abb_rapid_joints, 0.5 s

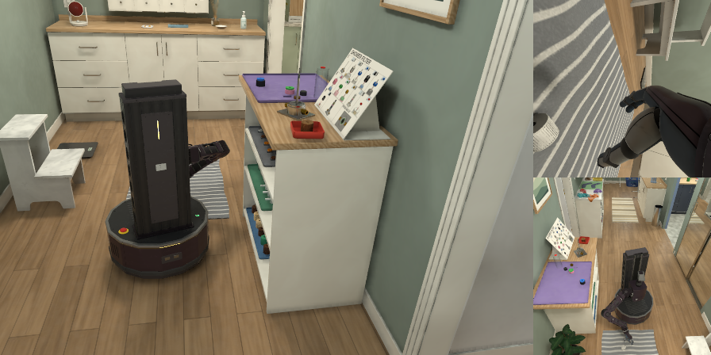R joints 73 64 -122 116 -18 -43 49, 466 -247 161, 56 -42 -72, 57 82 -3, 75, tips 13 -4 104, 20 83 105, 5 83 105, -8 34 55, -18 33 50. Torso joints 21. Base. Camera -1882 354 1463, 79 -41 -46, -44 -90 5
MoveAbsJ [72.8,63.9,-122.3,115.8,-17.7,-43.1,48.8], vmax, fine, tool0;
g_MoveTo 74.5;
Set_thumb [13.1,-4.3,104.4];
Set_index [20.2,83.1,105.1];
Set_middle [4.9,82.6,105.3];
Set_ring [-8.3,34.1,55.1];
Set_little [-18.0,32.8,50.3];
Set_torso [21.0];
Set_base [0.0,0.0,0.0];

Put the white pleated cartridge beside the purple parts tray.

MoveAbsJ [56.4,61.0,-119.2,100.4,-44.5,-42.1,68.9], vmax, fine, tool0;
g_MoveTo 74.2;
Set_thumb [13.1,-4.2,104.4];
Set_index [20.2,83.2,105.1];
Set_middle [4.9,82.7,105.3];
Set_little [-17.8,32.9,50.4];
Set_base [-0.3,-0.1,0.0];
